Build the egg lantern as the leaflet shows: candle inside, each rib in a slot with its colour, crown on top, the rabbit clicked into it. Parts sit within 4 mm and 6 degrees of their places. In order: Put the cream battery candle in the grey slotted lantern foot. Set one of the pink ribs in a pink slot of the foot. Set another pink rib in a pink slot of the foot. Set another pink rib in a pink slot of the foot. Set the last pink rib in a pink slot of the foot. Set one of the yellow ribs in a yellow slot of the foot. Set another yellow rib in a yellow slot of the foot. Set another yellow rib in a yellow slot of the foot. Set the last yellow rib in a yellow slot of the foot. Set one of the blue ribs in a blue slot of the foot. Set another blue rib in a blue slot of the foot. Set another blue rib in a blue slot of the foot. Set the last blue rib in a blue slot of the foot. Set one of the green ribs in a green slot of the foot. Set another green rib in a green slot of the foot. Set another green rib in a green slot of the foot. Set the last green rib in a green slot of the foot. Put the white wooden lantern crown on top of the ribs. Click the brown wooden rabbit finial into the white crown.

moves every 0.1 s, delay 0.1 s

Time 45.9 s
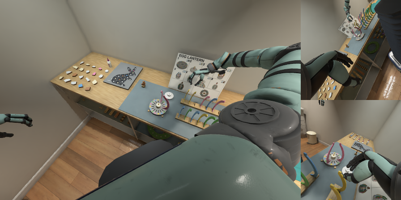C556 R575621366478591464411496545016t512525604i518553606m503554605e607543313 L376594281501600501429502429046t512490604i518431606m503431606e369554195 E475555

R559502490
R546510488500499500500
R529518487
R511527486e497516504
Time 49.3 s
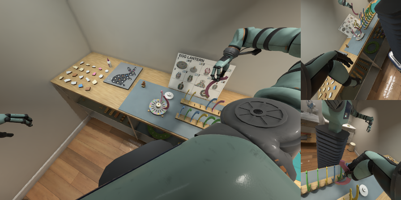C556 R586591345512591460407497464001t512530605i518542605m504546605e610531306 L376594281501600501429502429046t512490604i518431606m503431606e369554195 E475555

R453498491499461501500t502506499i500501500m500498499e478502526
R453498490499462500500
R453498490500462500500
R454499489500462501500
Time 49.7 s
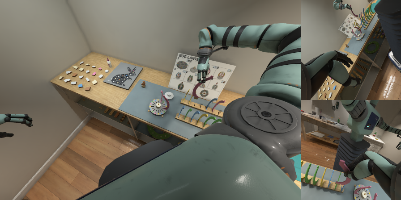C556 R565591342533590473443496418001t512530605i518542605m504546605e601533318 L376594281501600501429502429046t512490604i518431606m503431606e369554195 E475555

R455499489500463500500
R456498490500463500500
R456498490500463501500
R456499489500463501500
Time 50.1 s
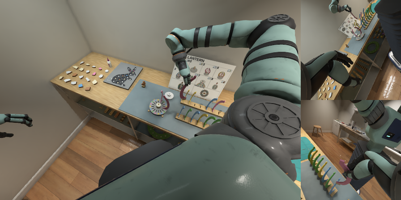C556 R545591339543590496499496400001t512530605i518542605m504546605e584532330 L376594281501600501429502429046t512490604i518431606m503431606e369554195 E475555

R457499489500462500500
R457498490500462500500
R458498490499463501500
R460500490499464501500
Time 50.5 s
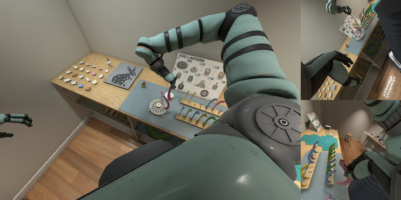C556 R525591335538590521555496417001t512530605i518542605m504545605e561528337 L376594281501600501429502429046t512490604i518431606m503431606e370554194 E475555

R465508492500468501500
R473519495500475501500
R487535499500485501500
R498549503500494501500
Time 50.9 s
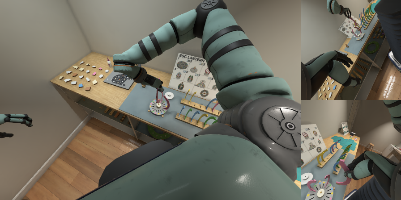C556 R509595333524591535588495452001t512530605i518542605m504545605e541527337 L376594281502600501429502429046t512490604i518431606m503431606e370554195 E475555

R502555504
R504556504e495545503 Le500502501
R504549502e496540500
R504539501501500501500e499531499
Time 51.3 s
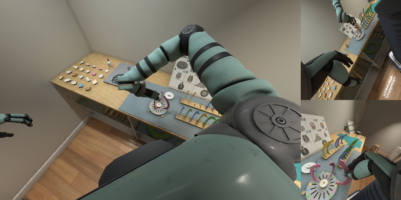C556 R508619334522591536590495457001t512530605i518542605m504545604e535544338 L376594281501600501429502429046t512490604i518431606m503431606e370554194 E475555

R503525500
R503515500
R502504500
R502500500
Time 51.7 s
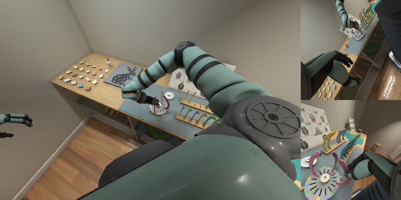C556 R508632335522590537590496457001t512530605i518542605m504545604e534554338 L376594281502600501429502429046t512490604i518431606m503431606e370554195 E475555

hold
hold
hold
hold
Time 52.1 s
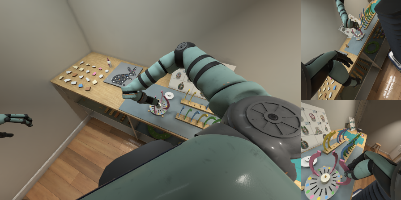C556 R508632335521591537590496457001t512530605i518542605m504545604e535554338 L376594281502600501429502429046t512490604i518431606m503431606e370554195 E475555

R502499499
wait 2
R505500503501503502500
R508501505502506505500
R508502505502508506500
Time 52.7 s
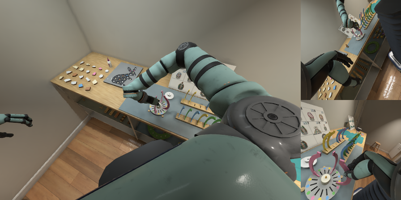C556 R510633336520591537588500453001t512530605i518542605m504545604e538554338 L376594281502600501429502429046t512490604i518431606m503431606e370554195 E475555

R508503506502508505500
R507502504502505504500
R504500502501503503500
R502499501
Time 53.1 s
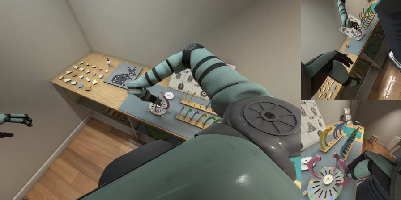C556 R512634338518591538584506446001t512530605i518542605m504545604e542556339 L376594281502600501429502429046t512490604i518431606m503431606e370554194 E475555

R501500500
hold
R502500499
R502500499
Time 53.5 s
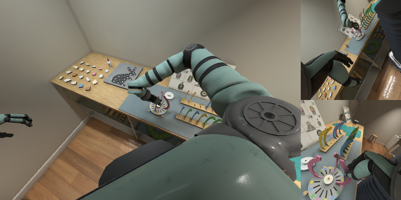C556 R512634338518591537583506445001t512530605i518542605m504545604e544556339 L376594281502600501429502429046t512490604i518431606m503431606e370554195 E475555

hold
hold
R501500500
hold
R501500500
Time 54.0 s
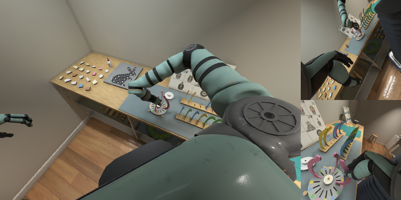C556 R512635338518591537583506445001t512530605i518542605m504545604e543556339 L376594281502600501429502429046t512490604i518431606m503431606e370554195 E475555

R501501500
R501503500
R501504500
hold
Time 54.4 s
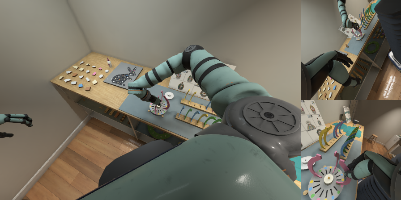C556 R512636339518591537583506445001t512530605i518542605m504545604e543557339 L376594281502600501429502429046t512490604i518431606m503431606e370554195 E475555

hold
hold
R502502499
R502505499t501504499m500499500
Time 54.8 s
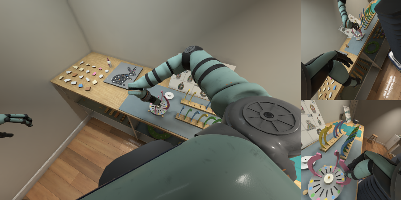C556 R511637339518591537583506445001t512530605i518542605m504545604e543558339 L376594281502600501429502429046t512490604i518431606m503431606e370554195 E475555

R501505499t500501500m500499500
R501504499t500499500m500501500
Rt500499500i500502501m500502500
R502501500t500499500i500503501m500503500
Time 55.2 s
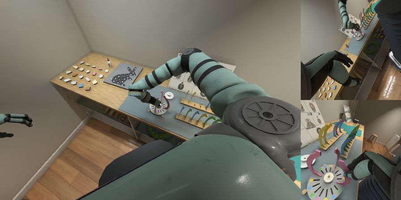C556 R511639339518591537583506445003t512528606i518542605m504546605e542559338 L376594281502600501429502429046t512490604i518431606m503431606e370554194 E475555

R501500500t500498500i500504501m500503500
R500498499t500497500i500505501m500503500
R500494498t501499499i500509501m500501500
R500489496t501501499i500508500
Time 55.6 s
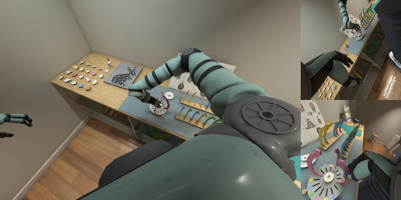C556 R511639339518591537583506445008t512526605i518544606m504549605e542560338 L376594281502600501429502429046t512490604i518431606m503431606e370554195 E475555

R498477490t501502499i500508500
R497466486m500501501
R504463486498500501500t500498500i500504499m500505501
R517466490496499502500t500497500
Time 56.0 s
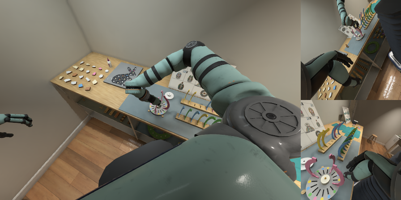C556 R510628334517591537584507446010t513528604i517552606m504550605e543554339 L376594281502600501429502429046t512490604i518431606m503431606e370554194 E475555

R538478500492498503500e544481501
R557491509489497504500e563487496
R567497513487497505500e568485489 Le500501500
R568499514487497505500e564482482
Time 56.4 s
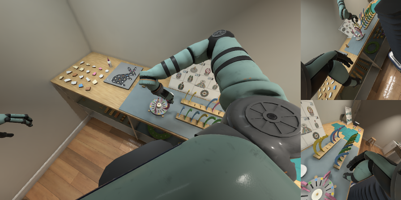C556 R528621335510596526585505448016t513525604i517553605m504554606e562545339 L376594281502600501429502429046t512490604i518431606m503431606e370554195 E475555

R568499513487497505500e559483476
R567499513487497505500
R566499513487497505500
R566499514487497504500
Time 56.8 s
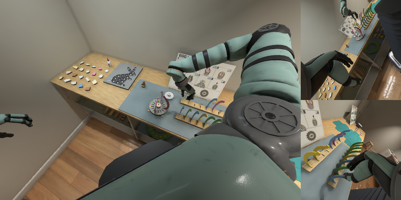C556 R557621340500600506587503451016t513525604i517553605m504554606e588537328 L376594281502600501429502429046t512490604i518431606m503431606e369554194 E475555

R567500514487497504500
R568500514487497504500
R568500514487497504500
R568500514488497504500
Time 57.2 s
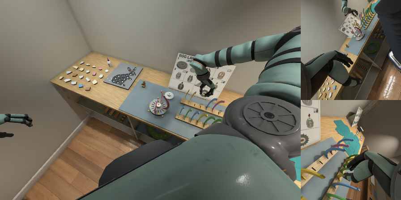C556 R586621346493599485589500455016t513525604i517553605m504554606e602533317 L376594281502600501429502429046t512490604i518431606m503431606e369554195 E475555

R567500514488497504500
R565501513488497503500
R555506509489498503500
R541514503492498502500
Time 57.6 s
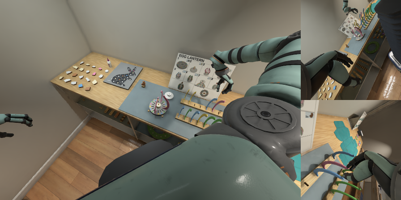C556 R617623352486592464591498459016t513525604i517553605m504554606e602538318 L376594281501600501429502429046t512490604i518431606m503431606e369555195 E475555

R521525494496498500500
R505532486
R498530485
R496524487t500503500i500497500m500496500
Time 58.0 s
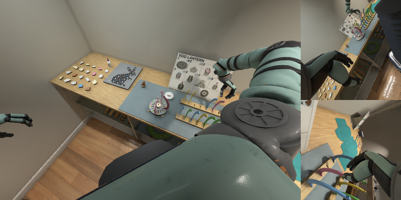C556 R622634348486590459592496460016t513525604i517553605m504554606e601544319 L376594281501600501429502429046t512490604i518431606m503431606e369554194 E475555

R497515491500500500500t500505500i500495500m500494500
R498507496i500495500
R499503498t500505500i500494500m500494499
R500501499t500504500i500494500m500494500
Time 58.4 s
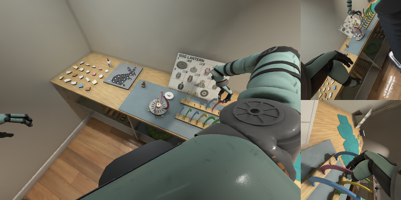C556 R621641345486590459592496461006t513530604i517548606m504548606e601549320 L376594281501600501429502429046t512490604i518431606m503431606e369555195 E475555

Rt500504500i500494500m500494500
Rt500502500m500498500
Rt500503499i500498499m500500499
Ri500499499
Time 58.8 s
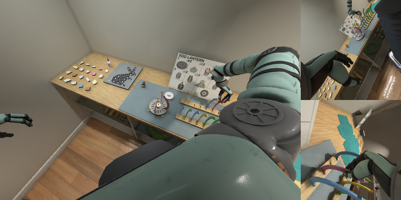C556 R621641345486590459592496461001t513530605i518544606m504544606e601549320 L376594281501600501429502429046t512490604i518431606m503431606e369554195 E475555

Ri500500499
Ri500500499
R499499499
hold
hold
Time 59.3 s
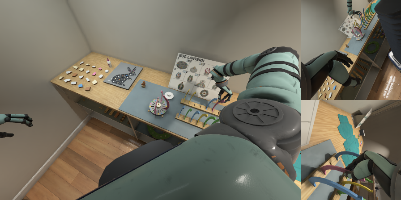C556 R621641345486590459592496460001t512530605i518543606m504545605e601549320 L376594281501600501429502429046t512490604i518431606m503431606e369555195 E475555

hold
R500495499
R500489499
R500476499
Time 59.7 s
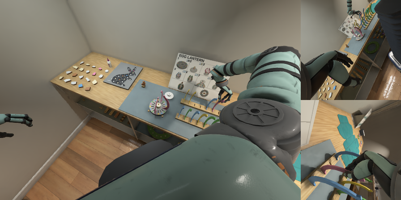C556 R621640345486590460592496460001t512530605i517543606m504545605e601548320 L376594281501600501429502429046t512490604i518431606m503431606e369554195 E475555

R500463498500499500500
R498451495500495500500
R497442492500491500500t502504499i500502500
R495439489499486500500
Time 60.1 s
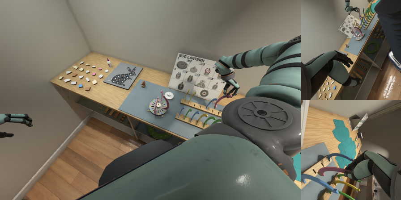C556 R621622344489591460594496466001t512530605i517542605m504545605e605537314 L376594281501600501429502429046t512490604i518431606m503431606e369554194 E475555

R492439487499481500500
R486445488499479500500
R478454492498479500500
R463470499498481500500
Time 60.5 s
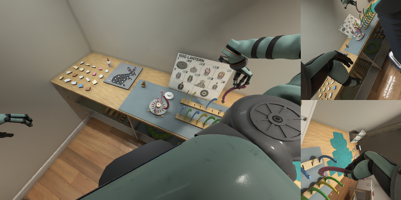C556 R616597340501591459600496494001t513530605i517543606m504545605e614526298 L376594281501600501429502429046t512490604i518431606m503431606e369555195 E475555

R449486506499482500500
R440495511499482500500
R437498512499483500500
R436499511499483500500e470495539
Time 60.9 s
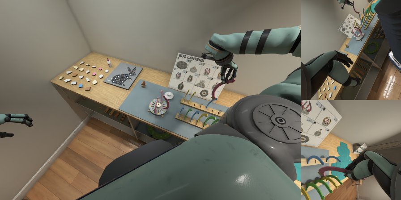C556 R593592343513591460597496522001t513530605i517543606m504545605e612525301 L376594281501600501429502429046t512490604i518431606m503431606e369555195 E475555

R436499510499483501500e463489539
R436498509500483501500e457488538
R436498509500483500500e454489535
R437498509500483501500e451492531
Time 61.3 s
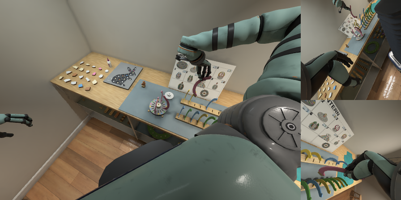C556 R566592348523591465588496547001t513530605i517543606m504545605e596521318 L376594281501600501429502429046t512490604i518431606m503431606e369555195 E475555

R437499510500483501500
R436499510500482501500
R436499510500482501500
R437499510500482501500
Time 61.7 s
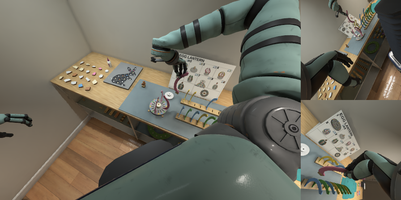C556 R538591353532590472573496569001t513530605i517543606m504545605e574519331 L376594281501600501429502429046t512490604i518431606m503431606e370554195 E475555

R438499509500483501500
R437499509500483501500e449507507
R439501509500483501500
R450511508500485501500
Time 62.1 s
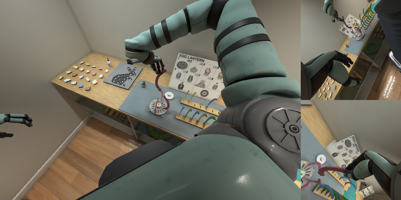C556 R510591358539590480553496585001t513530605i517543606m504545605e551520335 L376594281501600501429502429046t512490604i518431606m503431606e370554194 E475555

R463522505500488501500
R482537502501493501500
R497550499501497501500e488533505
R504556498e491535504
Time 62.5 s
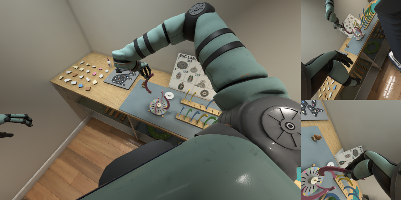C556 R497604361541590486540496591001t513530605i517543606m504545605e536528337 L376594281502600501429502429046t512490604i518431606m503431606e370554195 E475555

R505556498e489532501
R504549498 Le500501500
R503538497
R503523498t500504498m500499499
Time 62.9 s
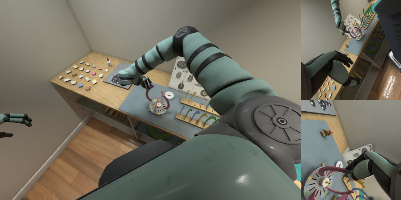C556 R498626360541590486540496592001t513530605i517543606m504545605e531542337 L376594281502600501429502429046t512490604i518431606m503431606e370554194 E475555

R503516498
R503506499
hold
hold
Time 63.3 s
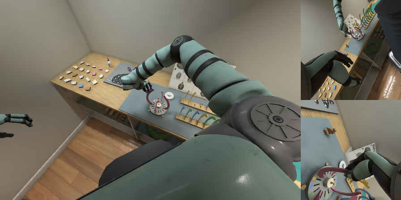C556 R499633360541590486540496592001t513530604i517543606m504545605e530548337 L376594281502600501429502429046t512490604i518431606m503431606e370554194 E475555

hold
hold
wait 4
R506500498502501500500
R510501497504502500500
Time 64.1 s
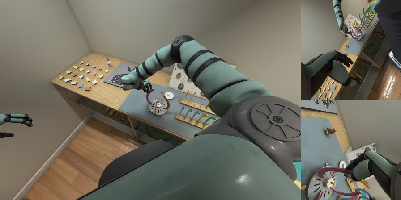C556 R498633360541590486540496592001t513530604i517543606m504545605e530548337 L376594281502600501429502429046t512490604i518431606m503431606e370554194 E475555

R511502496505503500500e500498500
R511502496505504499500e496498499
R508501498504503499500e496499499
R505500498
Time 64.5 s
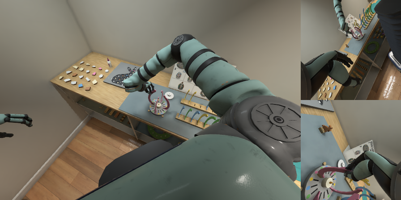C556 R502634358541591491544489589001t513530604i517543606m504545605e531547337 L376594281502600501429502429046t512490604i518431606m503431606e370554194 E475555

R503501498
hold
R502500500
R502500500501500500500
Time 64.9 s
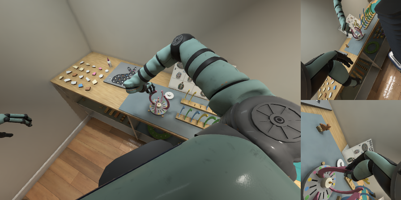C556 R504635358541591492545488589001t513530604i517543606m504545605e531547337 L376594281502600501429502429046t512490604i518431606m503431606e370554194 E475555

hold
R501499499500500500500
hold
hold
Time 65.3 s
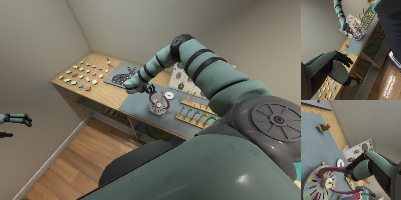C556 R504635358541591492545487589001t513530604i517543606m504545605e530547337 L376594281502600501429502429046t512490604i518431606m503431606e370554194 E475555

hold
R502500499
hold
R502501499
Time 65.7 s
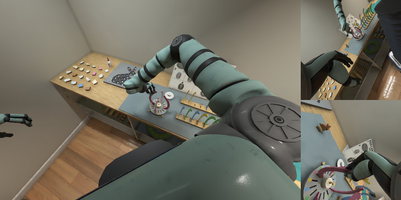C556 R504635358541591492545487589001t513530604i517543606m504545605e530547337 L376594281502600501429502429046t512490604i518431606m503431606e370554194 E475555

R502502499
R502503499
R501503499
R501502500
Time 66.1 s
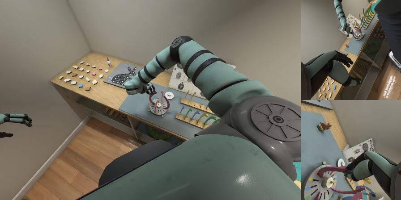C556 R504637358541591492545487589001t513530604i517544606m504545605e530548337 L376594281502600501429502429046t512490604i518431606m503431606e370554194 E475555

hold
hold
hold
R501501499
R501503499t500502500
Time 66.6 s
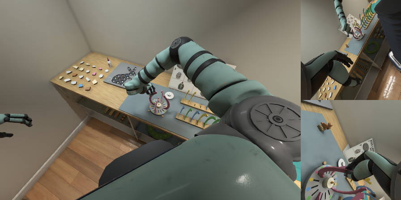C556 R504638358541591492545487589001t513530604i517544606m504545605e530549337 L376594281502600501429502429046t512490604i518431606m503431606e370554194 E475555

R502504499t500501500m500499500
R502504499t500499500m500501500
Rt500499500i500502501m500502500
R501500500t500498500i500503501m500503500
